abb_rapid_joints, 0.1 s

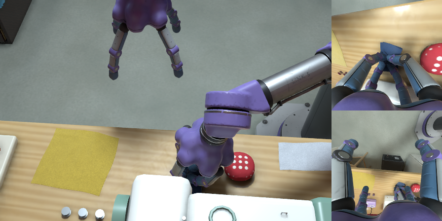R joints 46 -6 67 117 147 22, 708 -204 934, 0 0 -100, -19 98 0, 195, tips 0 -110 179, 109 0 179, 0 109 179, -109 0 179. L joints 49 -11 36 27 -87 34, 777 70 782, 19 -18 -96, -98 -4 -19, 11, tips 0 13 179, 15 -1 181, 0 -17 181, -15 -2 180. Camera 1055 424 1639, -32 -50 -80, -82 57 -3
T_ROB_R: MoveAbsJ [45.6,-5.6,66.5,116.5,146.9,22.0], vmax, fine, tool0;
T_ROB_R: g_MoveTo 195.4;
T_ROB_R: Set_thumb [0.0,-109.6,178.9];
T_ROB_R: Set_index [109.4,0.0,179.0];
T_ROB_R: Set_middle [0.0,109.4,179.0];
T_ROB_R: Set_ring [-109.4,0.0,179.0];
T_ROB_L: MoveAbsJ [49.0,-11.3,36.2,26.9,-87.1,34.2], vmax, fine, tool0;
T_ROB_L: g_MoveTo 11.1;
T_ROB_L: Set_thumb [0.0,13.4,179.5];
T_ROB_L: Set_index [14.8,-0.5,181.0];
T_ROB_L: Set_middle [0.2,-17.3,180.8];
T_ROB_L: Set_ring [-14.7,-2.0,179.7];

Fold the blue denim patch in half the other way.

T_ROB_R: MoveAbsJ [45.7,-5.6,66.4,116.6,146.8,22.1], vmax, fine, tool0;
T_ROB_L: MoveAbsJ [48.7,-11.2,36.1,26.8,-86.8,34.0], vmax, fine, tool0;
T_ROB_L: g_MoveTo 0.0;
T_ROB_L: Set_thumb [0.0,6.6,176.5];
T_ROB_L: Set_index [1.7,-0.5,175.3];
T_ROB_L: Set_middle [0.3,-4.9,175.3];
T_ROB_L: Set_ring [-5.1,-0.2,175.0];
